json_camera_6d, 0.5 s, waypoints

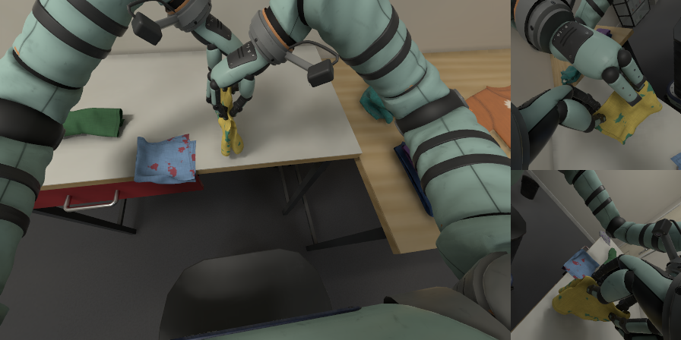R -43 -103 334, -12 45 89, -98 7 -17, 0, tips 13 37 102, 18 48 105, 3 48 104. L -56 -164 366, -16 44 88, -98 5 -20, 0, tips 15 -38 102, 19 -50 105, 5 -48 105. Base. Head -8 50. Camera 1245, 3 -44 -90
{"right": {"position": [-0.043, -0.103, 0.334], "rotation": [0.135, 0.890, -0.435, -0.984, 0.068, -0.166], "gripper": 0.000, "thumb": [0.013, 0.037, 0.102], "index": [0.018, 0.048, 0.105], "middle": [0.003, 0.048, 0.104]}, "left": {"position": [-0.056, -0.164, 0.366], "rotation": [0.134, 0.895, -0.426, -0.978, 0.050, -0.203], "gripper": 0.000, "thumb": [0.015, -0.038, 0.102], "index": [0.019, -0.050, 0.105], "middle": [0.005, -0.048, 0.105]}, "base": [0.000, 0.000, 0.000], "head": [-0.139, 0.872]}

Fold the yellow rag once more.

{"right": {"position": [-0.080, -0.089, 0.336], "rotation": [0.135, 0.892, -0.432, -0.969, 0.028, -0.246], "gripper": 0.000, "thumb": [0.017, 0.063, 0.086], "index": [0.016, 0.028, 0.094], "middle": [0.004, 0.039, 0.099]}, "left": {"position": [-0.093, -0.152, 0.368], "rotation": [0.134, 0.894, -0.428, -0.947, -0.012, -0.322], "gripper": 0.000, "thumb": [0.018, -0.065, 0.086], "index": [0.016, -0.028, 0.094], "middle": [0.004, -0.037, 0.099]}, "base": [0.000, 0.000, 0.000], "head": [-0.139, 0.872]}
